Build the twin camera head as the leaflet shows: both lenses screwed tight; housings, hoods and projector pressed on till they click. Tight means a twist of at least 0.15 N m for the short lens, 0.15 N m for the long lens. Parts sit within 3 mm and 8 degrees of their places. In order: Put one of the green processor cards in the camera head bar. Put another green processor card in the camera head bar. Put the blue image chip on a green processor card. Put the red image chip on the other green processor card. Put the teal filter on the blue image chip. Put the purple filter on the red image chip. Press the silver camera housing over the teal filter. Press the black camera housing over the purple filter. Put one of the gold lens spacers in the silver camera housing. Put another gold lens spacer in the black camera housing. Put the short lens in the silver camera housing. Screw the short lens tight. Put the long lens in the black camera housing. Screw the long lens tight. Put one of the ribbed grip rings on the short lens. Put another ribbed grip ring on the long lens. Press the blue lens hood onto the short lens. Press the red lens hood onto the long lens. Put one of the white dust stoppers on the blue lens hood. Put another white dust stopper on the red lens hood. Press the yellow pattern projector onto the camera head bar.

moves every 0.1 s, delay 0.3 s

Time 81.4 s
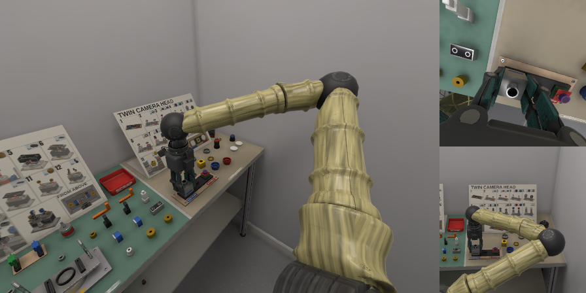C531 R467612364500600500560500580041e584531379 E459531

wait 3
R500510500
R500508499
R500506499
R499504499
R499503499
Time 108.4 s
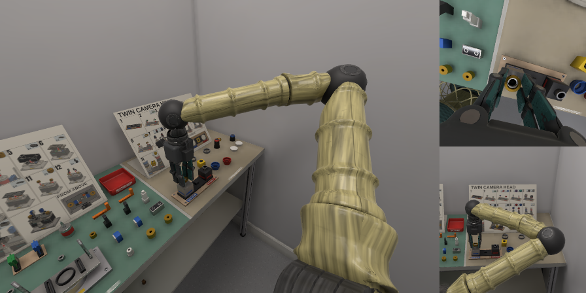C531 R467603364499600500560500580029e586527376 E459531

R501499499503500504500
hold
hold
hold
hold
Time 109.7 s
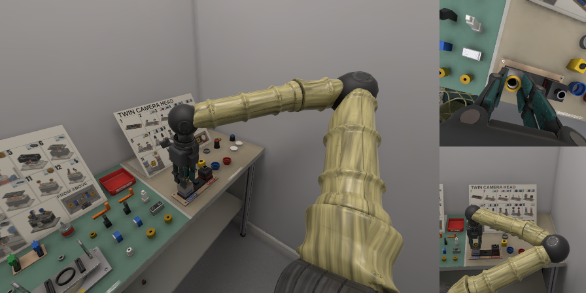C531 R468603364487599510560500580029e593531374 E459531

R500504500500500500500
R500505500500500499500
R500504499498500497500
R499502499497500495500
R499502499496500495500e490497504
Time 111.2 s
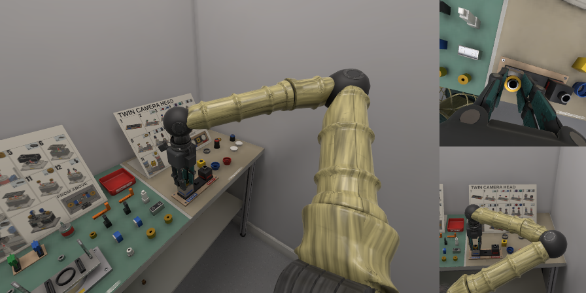C531 R468606364494600505560500580029e589529376 E459531

R500495500500500500505
R500487501
R503480510
R507478525499500500500
R511481539499500499500e514511499
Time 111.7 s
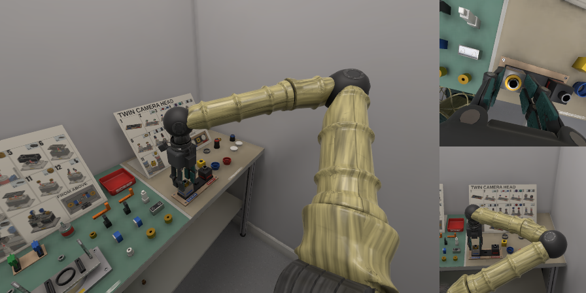C531 R468606364494600505560500580044e589529375 E459531

R513487548499500499500e512514500
R513492551e510513500
R513494552500500499500e507511501
R514497553500500498500e504509502
R514500553
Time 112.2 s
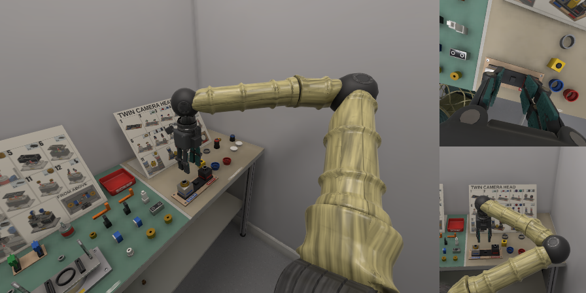C531 R472596379494600504560500580044e595532374 E459531

R514501553500500499500
R513500552
R513502552501500499500e495504505
R513504552501500498500e493504506
R514505553e491503506
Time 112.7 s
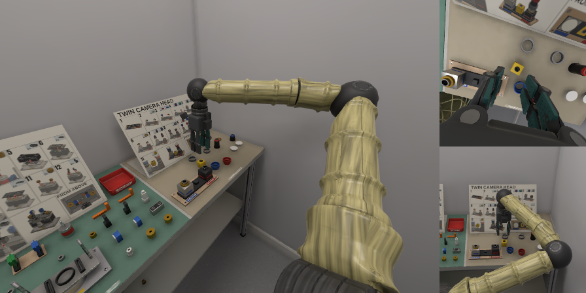C531 R479595405496600502560501580044e597537375 E459531

R513505553500500499500e488501506
R513506552e486500507
R513508552501500499500e484501508
R513509552501500499500e481502510
R512511551e478502511
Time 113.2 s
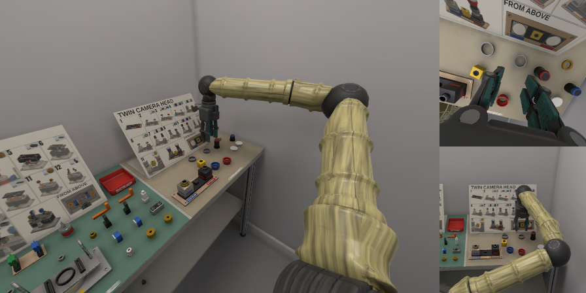C531 R487597437498600501560501580044e593539378 E459531

R511514549501500499500e477503511
R510516544501500499500e477506511
R508517534501500499500
R504516521
R502511510
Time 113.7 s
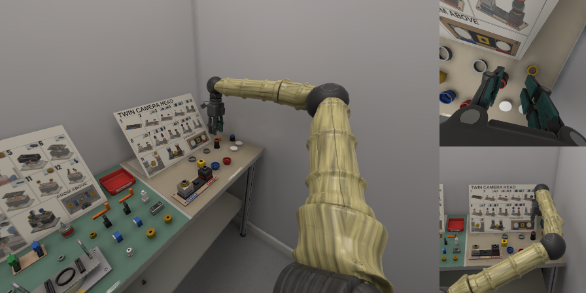C531 R494603465499600499560501580044e582540383 E459531

hold
hold
hold
hold
hold
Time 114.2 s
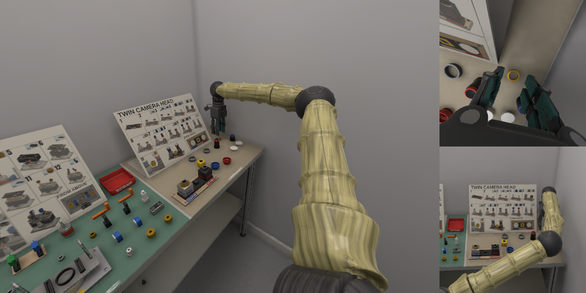C531 R497610475500600500560500580044e576542386 E459531

R500505500
R500511500
R500517500
R501519500
R501517500
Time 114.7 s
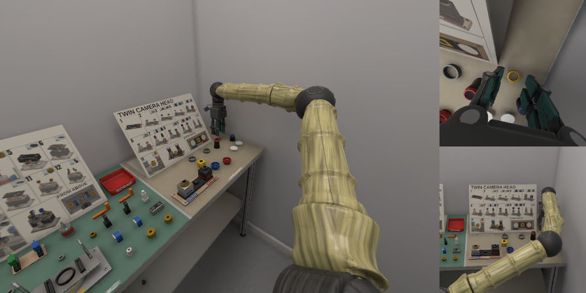C531 R497611475500600500560500580044e576543386 E459531

R500512499
R499507499
R499503499
hold
R500500499
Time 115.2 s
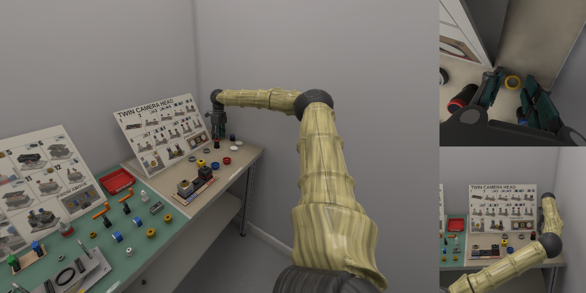C531 R497620475500600500560500580044e576545387 E459531

R500499500500499500479
hold
R499499499500500500500
hold
R500498499e501503501
R500491499500500500493e502501500
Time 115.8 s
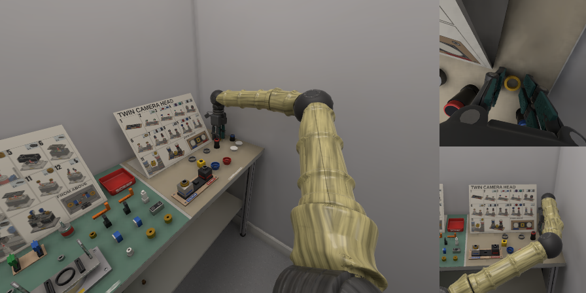C531 R497620476500600500559500580038e576545387 E459531

R500482499500500500504
R499470495
R497463488
R495464473
R494471459e523493489
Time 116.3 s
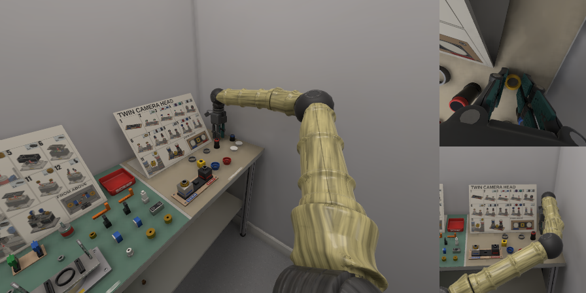C531 R497618475500600500560500580028e577545386 E459531

R493479451e526498489
R493486449e524498489
R491490447e521499490
R491492446e520501491
R492494446e518502492
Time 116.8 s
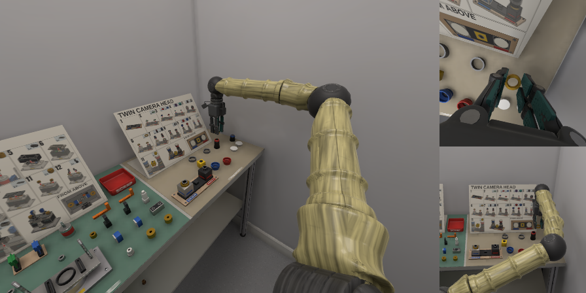C531 R495602463500600501560499580028e586540382 E459531

R492496446e517503492
R491498445e514503493
R491499445499501499500e511502494
R491500446e509501495
R491501446e507501496
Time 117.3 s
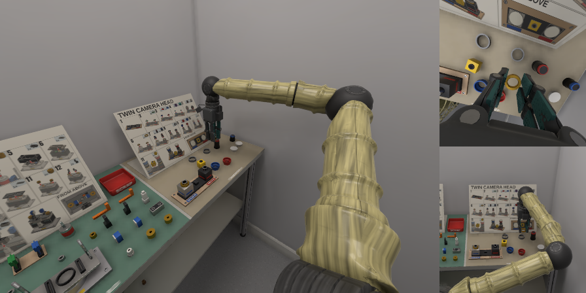C531 R490597431499600501560499580028e597540376 E459531

R491502447
R492504449
R493505456
R494507466
R496509478
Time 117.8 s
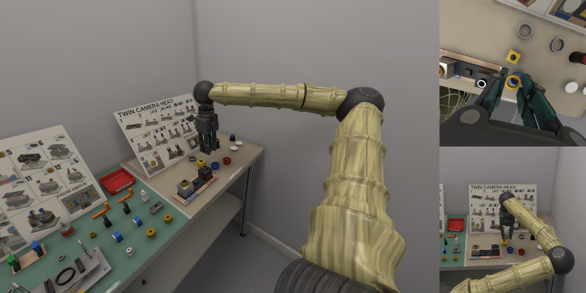C531 R486597402500600501560499580028e602541373 E459531

R497509488
R499506495
hold
hold
hold
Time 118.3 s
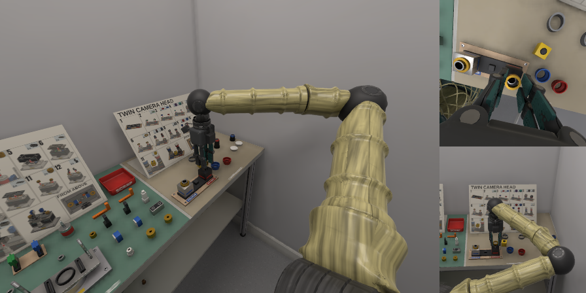C531 R484601386500600501560499580028e603540373 E459531

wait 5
R500500499
R500501499
R500503499
R500504499
R500505499
R500505499
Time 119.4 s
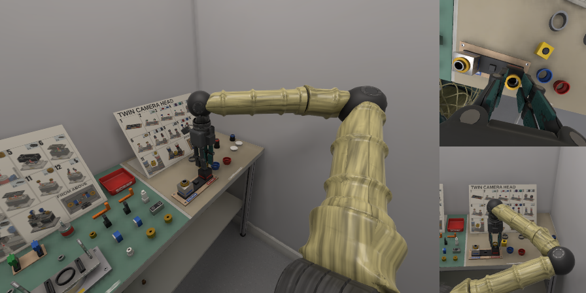C531 R484601386500600500560500580028e603540373 E459531

R500504499e500505502
R499504500
R499505500
R500504500
R500503499
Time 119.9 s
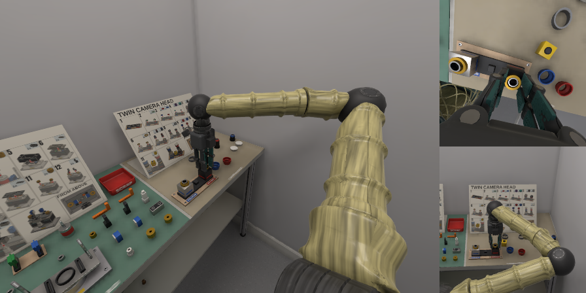C531 R484604386500600500560500580028e603541373 E459531

hold
hold
hold
R499500500500500500510
hold
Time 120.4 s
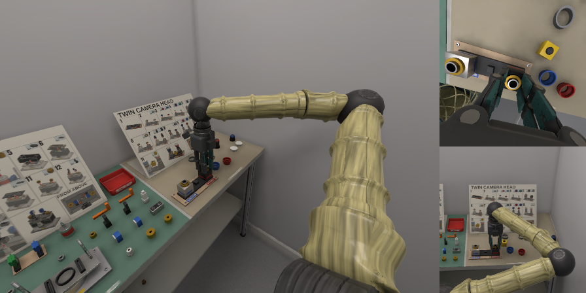C531 R484606386500600500560500580028e603542374 E459531

hold
R500500499
R500495500500500500507
R500486501
R504480509
R510477524
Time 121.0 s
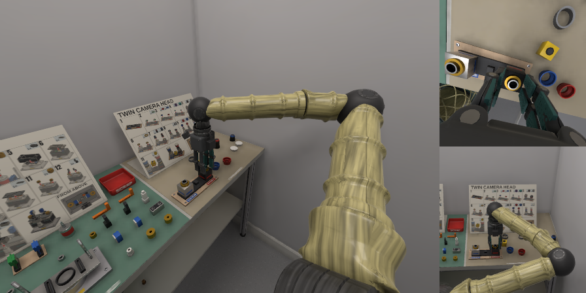C531 R484606386500600500560500580039e603542374 E459531

R515481539
R518488547e505509500
R519494550
R520497551
R520499551
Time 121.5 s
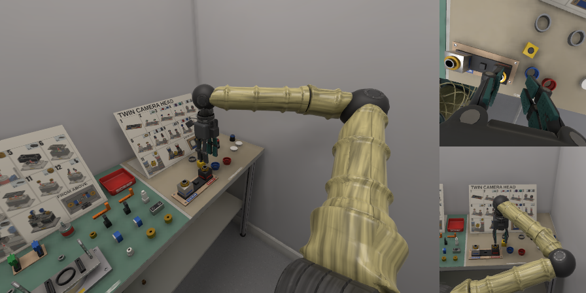C531 R488597396500600500560500580046e605542372 E459531

R520502552
R520504552e496504504
R519504551e494504505
R519505551
R519506551
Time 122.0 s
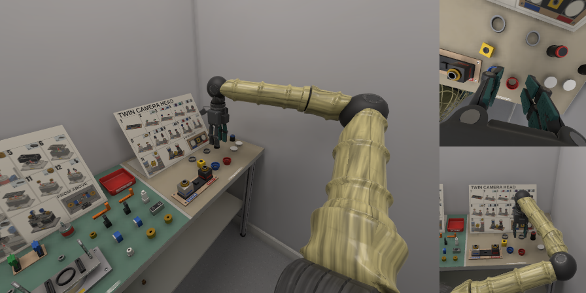C531 R497596421500600499560501580046e606545373 E459531

R519508551501500500500
R519509551
R518511549e484502510
R516512545
R513513536
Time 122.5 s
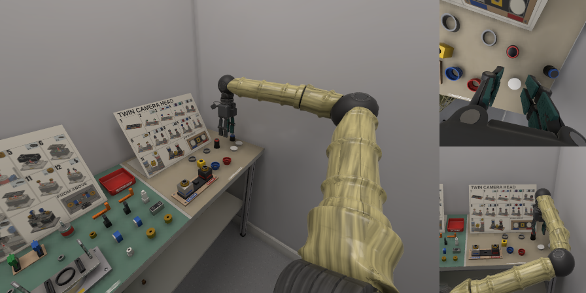C531 R509599452500600499560501580046e601545376 E459531

R508511524
R504508512
R501503504
hold
hold
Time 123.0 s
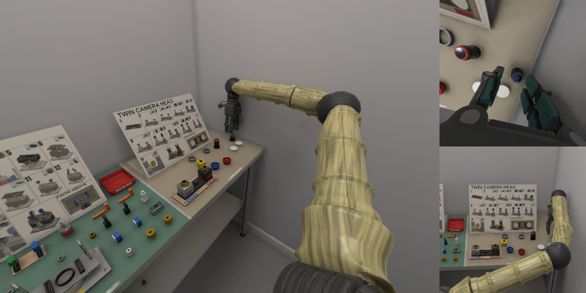C531 R517606473500600499560501580046e592545380 E459531

hold
hold
hold
hold
hold
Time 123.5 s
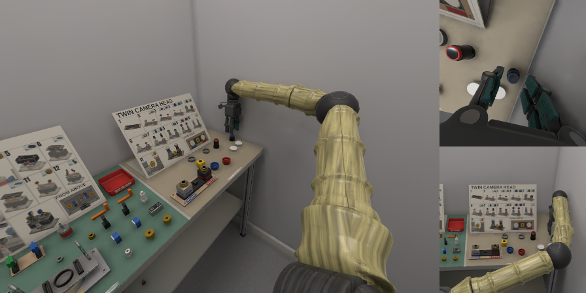C531 R516607473500600500560500580046e591545380 E459531

R501506500
R502512500
R503518500500499500500
R502520501
R500518500
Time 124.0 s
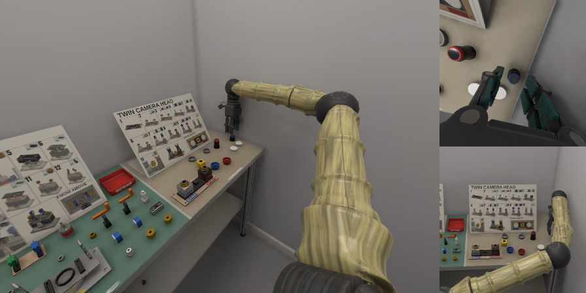C531 R517607474500600500560500580046e592546381 E459531

R499512499
R499506498
R499502498
hold
hold
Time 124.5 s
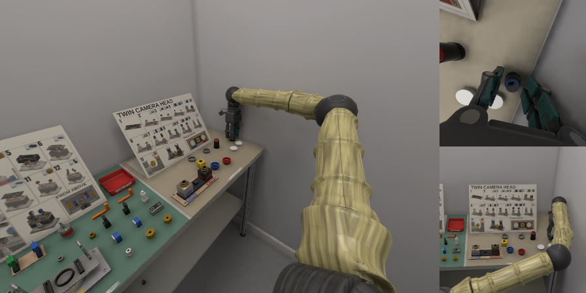C531 R517617474500600500559500580046e592548381 E459531

hold
R499499499500500500471
hold
hold
hold
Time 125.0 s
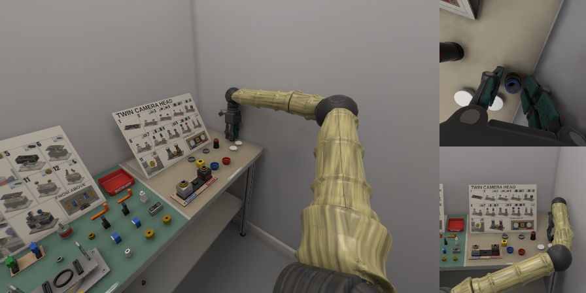C531 R517618473500600500559500580046e591548380 E459531

R500499500
R500492499500501500500
R499483495500502500500e503499498
R493475484500505500500e508497495
R487473471500507500500
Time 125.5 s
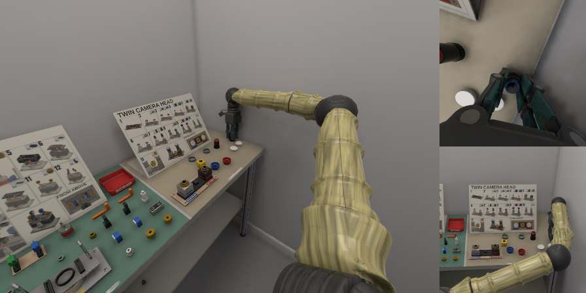C531 R517617474500600500559500580027e592548381 E459531

R482474461500508500500
R479478454500509499500
R476482451499509499500e512498492
R476485450499509500500
R476488450499509500500
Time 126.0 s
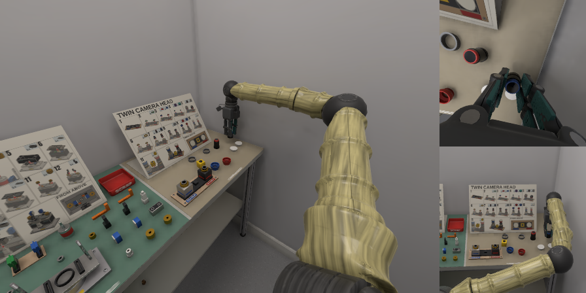C531 R512606463500600501567500574027e597546378 E459531

R476488450499509500500
R477491450499510500500e504496496
R478492451499510500500e503497497
R478494451499509500500e500494498
R476494450499509500500e497490498
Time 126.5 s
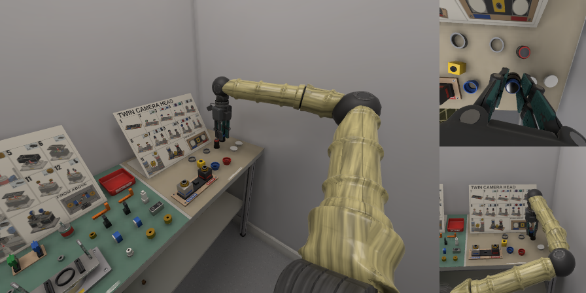C531 R501598437500600501579499562027e603544374 E459531

R475493449499509500500e495487498
R476494449499509500500e492487499
R476496449499509500500e489485500
R476498450499510500500e488483500
R475498449499510500500e486481500
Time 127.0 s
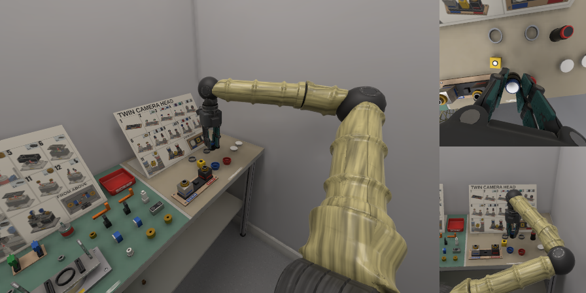C531 R489594411500600501588499547027e602539373 E459531

R476499449499509501500
R476501451499509501500
R477502453500509500500e479479500
R480505459500507500500e480482500
R485508468499506500500e484487501
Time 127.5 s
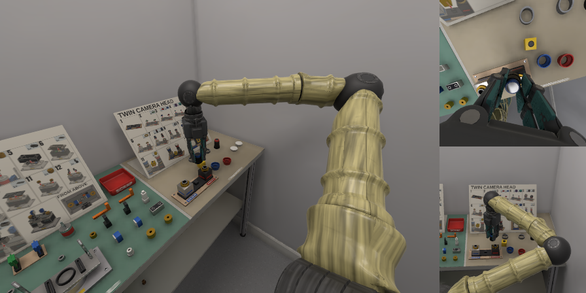C531 R477593384501600501595499531027e595530373 E459531

R491510480499504501500e489493501
R495511490499502501500e494499502
R498507496
hold
R500500499
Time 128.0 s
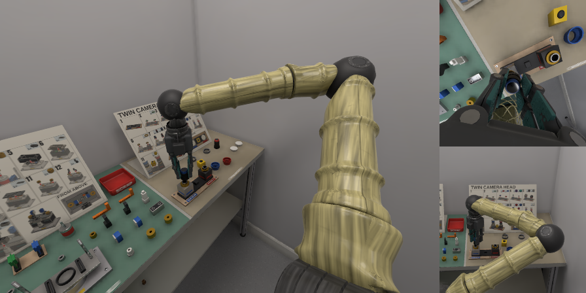C531 R468596365501600501598499519027e586521373 E459531

hold
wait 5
R499501501
R499503501
R500503500
R500503500
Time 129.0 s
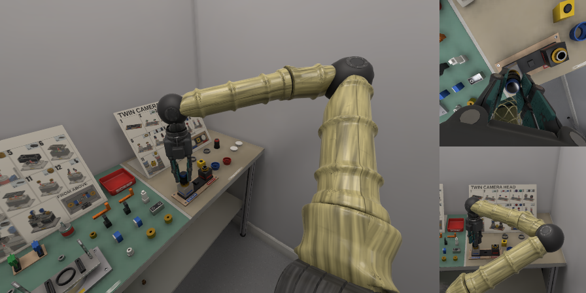C531 R468598364500600500598500518027e585522373 E459531

R500503500
R499503500
hold
R499502499
hold
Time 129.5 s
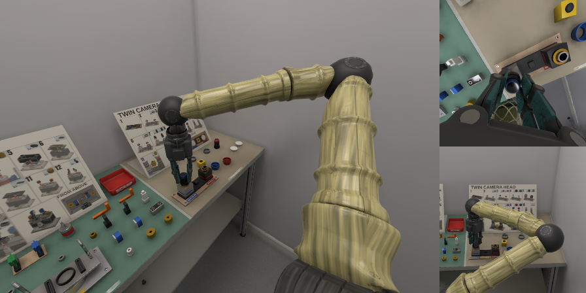C531 R468600364500600500598500518027e585522373 E459531

R500502500
R500500500
hold
hold
hold
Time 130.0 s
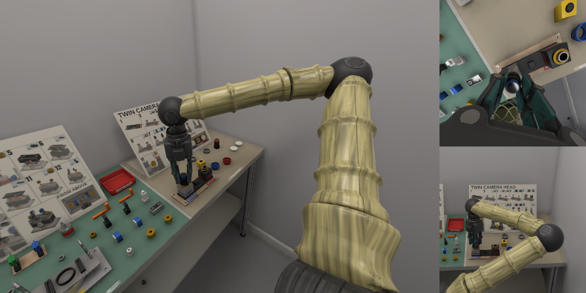C531 R468600364500600500598500518027e585522373 E459531

R499500499500500500515
hold
hold
hold
R500500500500499500500
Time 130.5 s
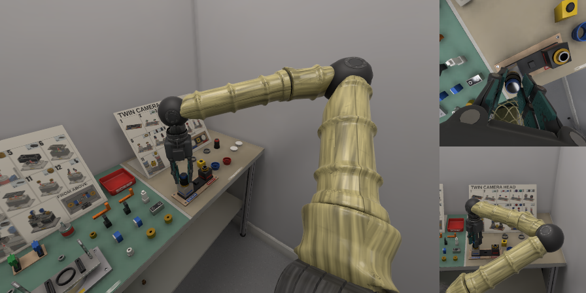C531 R468600364500600500598500518032e585522373 E459531

R500501500500483500500
R500502500500462499500e500510506
R500502499500450500500
R499502499499447500500e501514507
R500501499500447500500
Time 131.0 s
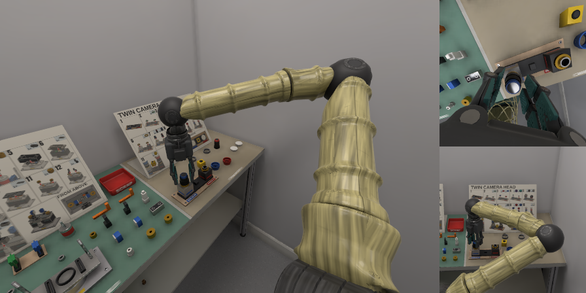C531 R468601364500600500594500535042e585522374 E459531

R500502500500447500500e501513506
R500501500500447500500
R500502499499447500500e500512506
R499501499499447500500
R499501499500447500500e500512505
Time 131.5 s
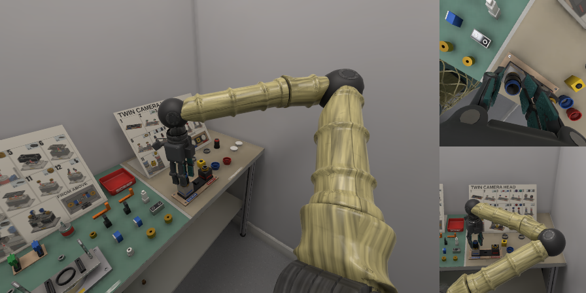C531 R468601364500600500532500595042e586529377 E459531

R500502500500447500500
R500502500500447500500
R499501499499447500500e500508504
R499501499499447500500
R500501500500448500500e500511504
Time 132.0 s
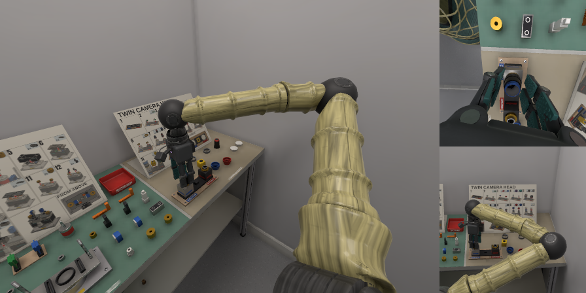C531 R468602364500600500430500572042e586535380 E459531

R500501500500448500500
R500501499499447500500
R500501499499447500500e500508503
R500501499500447500500
R500502500500447500500
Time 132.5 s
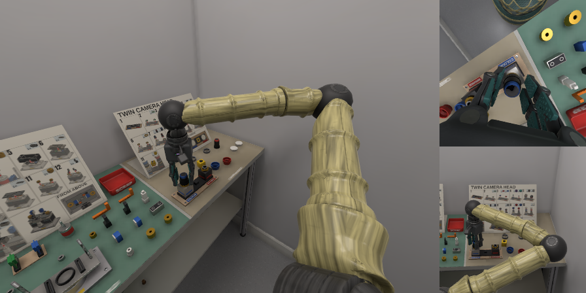C531 R468603364500600500400500491042e585540382 E459531

R499501500499448500500e500510504
R499501499499456500500
R500501500500466500500
R500500499500480500500
hold
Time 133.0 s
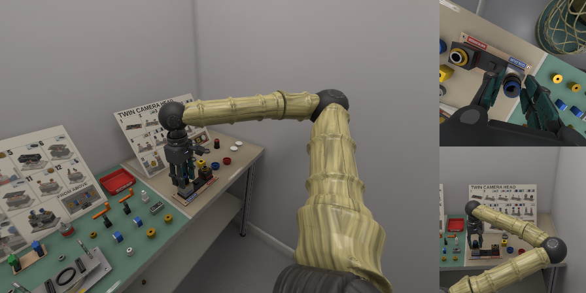C531 R468604364500600500460500408042e585544384 E459531

hold
hold
R500500500500500500500
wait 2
R500498499500500500487
R500497499500504500500
